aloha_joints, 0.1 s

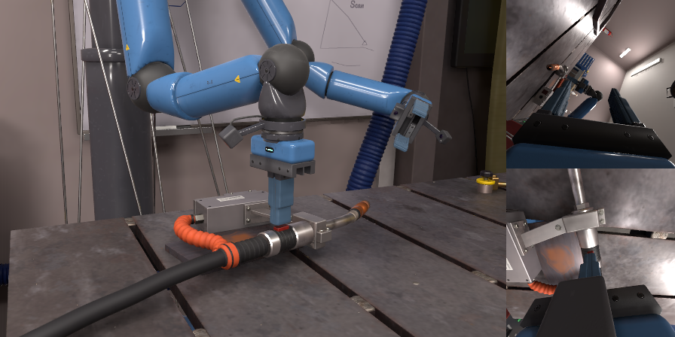R joints 22 2 102 0 -105 -83, 421 -353 76, 0 0 -100, 88 -48 0, 0. L joints 4 24 53 84 -90 -170, 573 30 167, 6 -99 -11, 40 -8 91, 70. Torso joints 713. Camera 665 -1094 333, -36 91 -23, 93 37 1
[0.074, 0.418, 0.924, 1.460, -1.563, -2.963, 0.74, 0.383, 0.038, 1.786, -0.001, -1.826, -1.451, 0.00, 0.713]

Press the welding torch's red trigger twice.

[0.073, 0.419, 0.922, 1.460, -1.562, -2.964, 0.74, 0.383, 0.037, 1.757, -0.001, -1.796, -1.451, 0.00, 0.713]
